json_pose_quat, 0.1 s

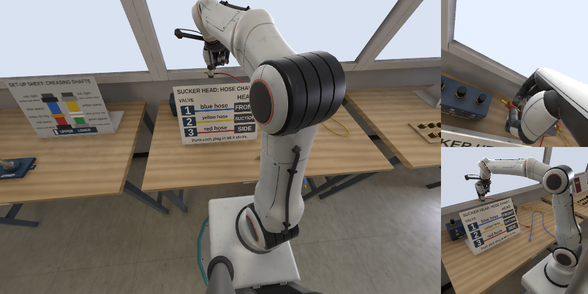R 718 120 1114, -1 0 -100, 97 -24 -1, 0, tips 26 51 155, 26 79 157, 9 64 88, -15 61 79, -32 60 72. Base. Camera 12 150 1518, 56 -5 -83, -10 -100 0
{"arm": {"position": [0.718, 0.120, 1.114], "rotation": [0.004, -0.787, -0.617, 0.001], "gripper": 0.000, "thumb": [0.026, 0.051, 0.155], "index": [0.026, 0.079, 0.157], "middle": [0.009, 0.064, 0.088], "ring": [-0.015, 0.061, 0.079], "little": [-0.032, 0.060, 0.072]}, "base": [0.000, 0.000, 0.000]}

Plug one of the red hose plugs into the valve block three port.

{"arm": {"position": [0.723, 0.128, 1.106], "rotation": [0.025, -0.807, -0.590, 0.016], "thumb": [0.027, 0.059, 0.152], "index": [0.027, 0.072, 0.153], "ring": [-0.015, 0.061, 0.078], "little": [-0.031, 0.060, 0.072]}}
